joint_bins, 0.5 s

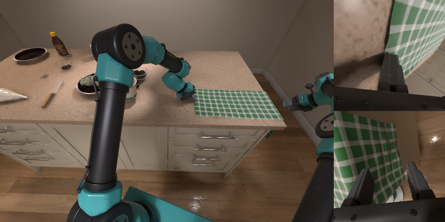R joints 15 60 39 14 70 -33, 815 -434 913, 25 49 -84, 26 -87 -43, 55. L joints -7 42 93 39 36 -9, 667 89 932, 21 -67 -71, 21 -68 71, 0. Camera 44 27 1500, 63 23 -74, 35 -94 0

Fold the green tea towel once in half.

131 93 151 128 140 127 150 128 128 128 128 128 128 0
